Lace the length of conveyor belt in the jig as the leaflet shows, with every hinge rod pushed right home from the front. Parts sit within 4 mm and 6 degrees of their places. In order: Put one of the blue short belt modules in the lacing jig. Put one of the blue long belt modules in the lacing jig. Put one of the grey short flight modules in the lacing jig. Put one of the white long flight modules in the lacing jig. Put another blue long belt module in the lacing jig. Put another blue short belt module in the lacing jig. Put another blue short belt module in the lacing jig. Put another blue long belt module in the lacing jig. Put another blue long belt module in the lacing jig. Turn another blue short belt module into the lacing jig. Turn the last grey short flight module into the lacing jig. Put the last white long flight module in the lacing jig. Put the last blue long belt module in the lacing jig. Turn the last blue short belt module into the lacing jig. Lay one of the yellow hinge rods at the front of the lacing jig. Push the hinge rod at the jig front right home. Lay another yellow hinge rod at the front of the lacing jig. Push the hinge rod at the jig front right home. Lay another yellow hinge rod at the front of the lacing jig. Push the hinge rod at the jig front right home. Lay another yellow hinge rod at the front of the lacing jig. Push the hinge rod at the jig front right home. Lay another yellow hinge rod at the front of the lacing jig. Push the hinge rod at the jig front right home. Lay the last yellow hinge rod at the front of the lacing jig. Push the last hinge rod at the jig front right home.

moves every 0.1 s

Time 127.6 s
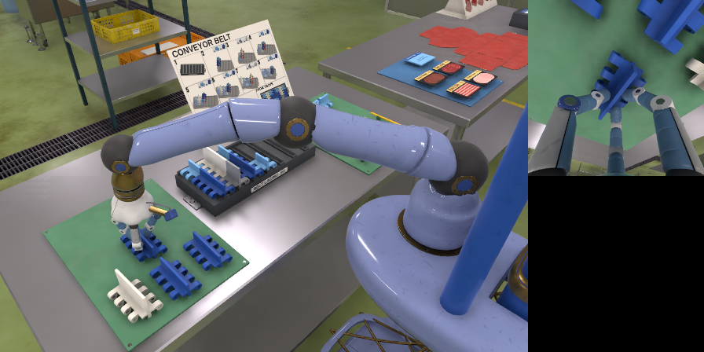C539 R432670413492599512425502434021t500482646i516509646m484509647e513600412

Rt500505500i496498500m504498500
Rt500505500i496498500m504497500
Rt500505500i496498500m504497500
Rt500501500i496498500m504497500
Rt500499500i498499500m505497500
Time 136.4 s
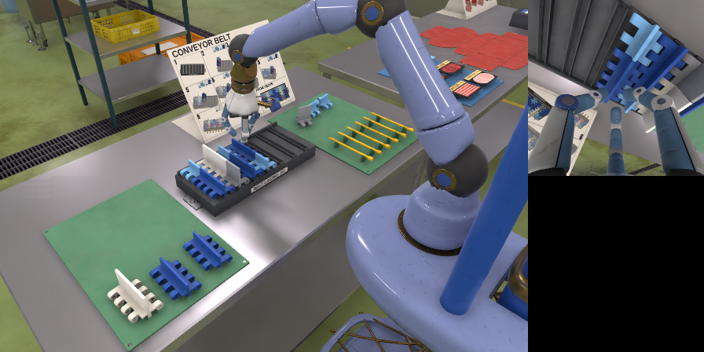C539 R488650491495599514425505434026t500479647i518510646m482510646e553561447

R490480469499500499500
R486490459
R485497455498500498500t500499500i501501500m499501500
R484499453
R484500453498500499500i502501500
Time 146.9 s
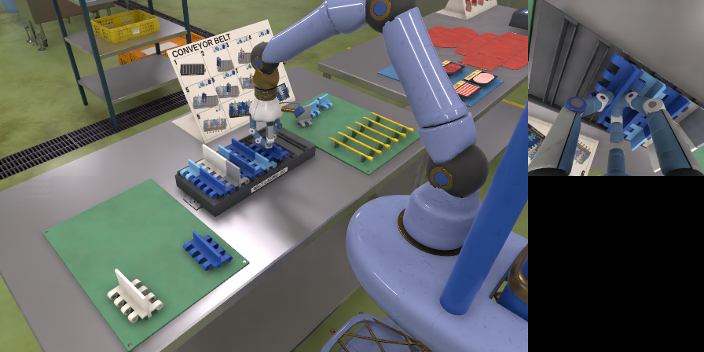C539 R505659492503600503426505432001t500489646i506505643m495504646e559560450

R500504500t502523486
R500504500t502523486m518479482
R500503500t502523486
R500503500t502523486
R500504500t502523486
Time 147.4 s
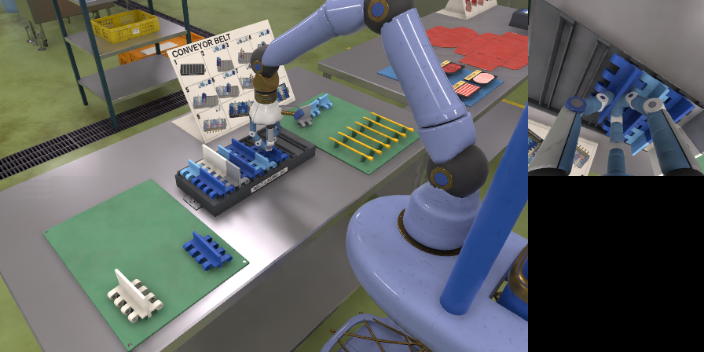C539 R505662492503600503426505432001t500489646i506505643m495504646e558560451

Rt502523486
R501501500t502523486
R500500500t502523486m517479482
Rt502523485
Rt502523485
Rt502523485
Rt502523485m517478482
Rt502524485
Rt501514493i489493492m511489491
Rt500501499i499499499m501499499
Rt500499500i501500500m499500500
Rt500499500i501500500m499500500
Rt500499500i501500500m498500500
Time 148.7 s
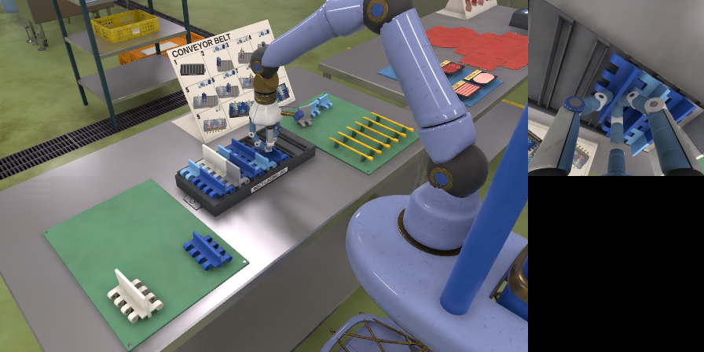C539 R505662492503600503426505432005t500486647i507506644m494506646e558561451

Rt500498500i502501500m498500500
Rt500492500i508504501m489505500
Rt500492500i512505502m486506500
Rt500495500i509504502m489505500
Ri504501501m496502500
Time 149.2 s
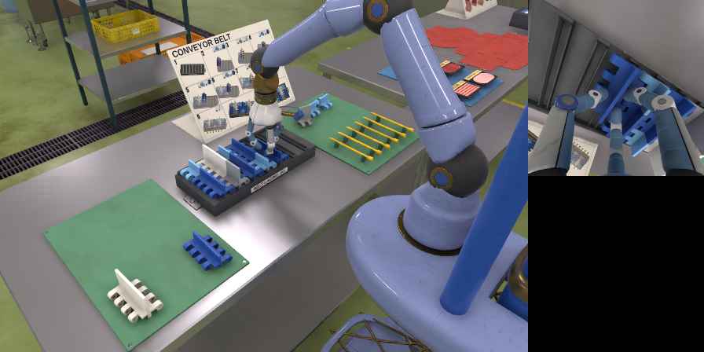C539 R505662492503600503426505432027t500478647i518511646m481511646e558561451

Ri501500501
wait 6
R500491499
R500482500
R502478505
R505479511500501500500
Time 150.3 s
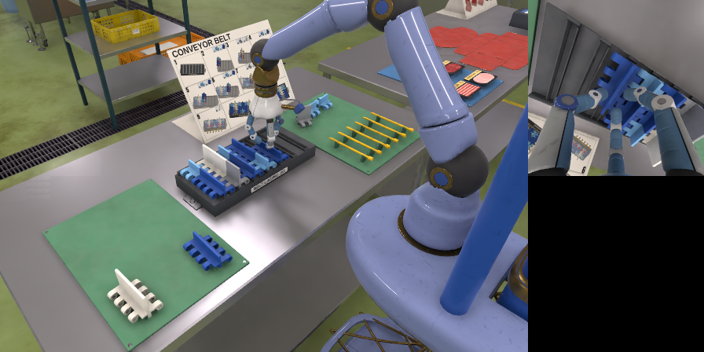C539 R505657492503600503426505432027t500478647i518511647m481511646e559559449

R509487518500506500500
R512495523501511500500
R513499526502514500500
R513500526503516500500
R513501526502517500500
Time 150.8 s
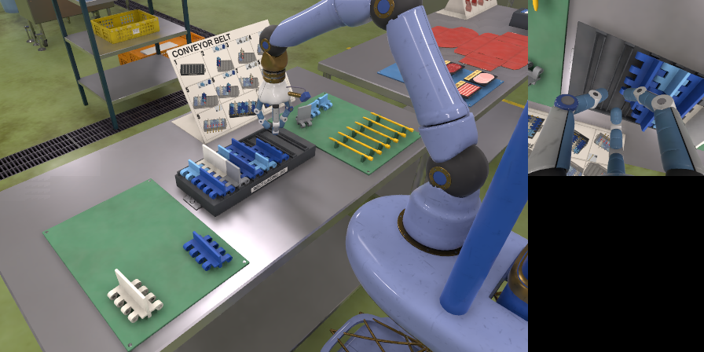C539 R512652504504600505414506449027t500478647i518511647m481511646e561559452

R512500526502517500500i501500500
R513500526503517500500
R513499525503517500500
R513500525502516500500
R513501526502517500500i500501500m499500501
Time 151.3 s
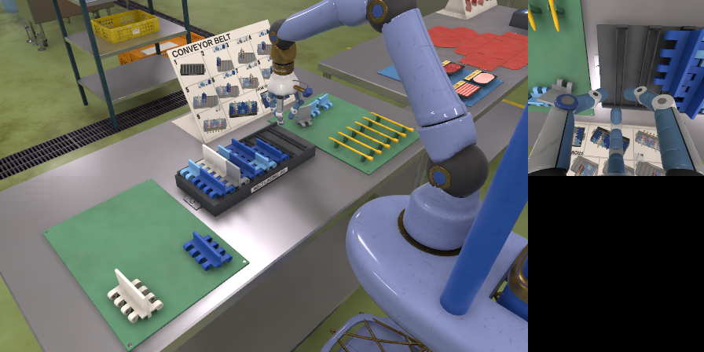C539 R519652516506600507402507479028t500478647i519511647m481511646e561563456

R513500526503517501500
R513499526503517501500
R512499526503517500500
R512500526503517500500t500499500
R513500525503516500500
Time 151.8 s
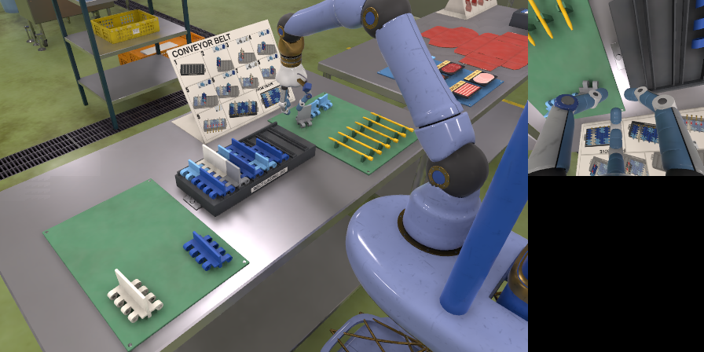C539 R525652529508599509401507512029t500478647i519511647m480511647e560567462

R513500525502516500500
R513500526502517500500
R513501526503517500500
R513500526503517500500
R512500526503517500500
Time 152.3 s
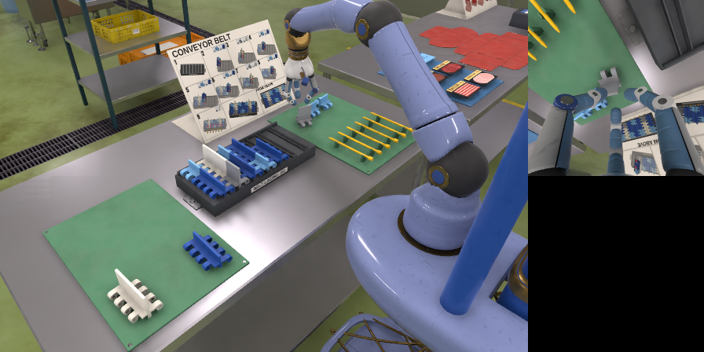C539 R532652542511599510410506543029t500477647i519511647m480511647e559575469

R512500527503517501500
R513500527503516501500
R513500526502516500500
R513501526502516500500
R512505525502513500500
